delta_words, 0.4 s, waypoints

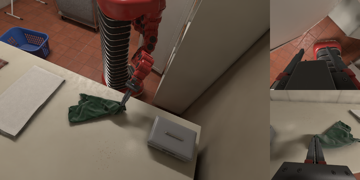R 18 750 370, -44 58 -68, -84 -1 54, 2. L 335 1053 1437, 0 100 0, 38 0 -92, 80. Camera 1750, 10 84 53, 99 -12 0

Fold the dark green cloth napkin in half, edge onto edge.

R right 93 down 46 away 5 tipaway 3 ccw 8 tipright 2 open 1 L right 0 tipaway 0
